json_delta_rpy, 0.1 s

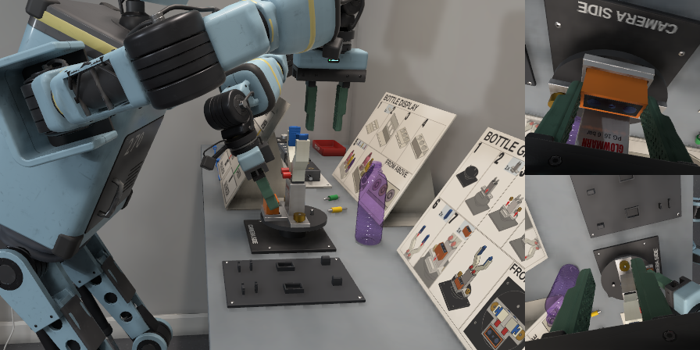R 498 -218 284, -2 8 -100, -98 -21 0, 36. L 403 -56 90, 44 9 -89, -21 98 0, 55. Base. Camera 465 -1039 425, -8 96 -28, 100 9 3

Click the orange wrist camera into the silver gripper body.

{"left": {"position": {"x": 0.1, "y": -0.2, "z": -2.3}, "grip": 0.41}}
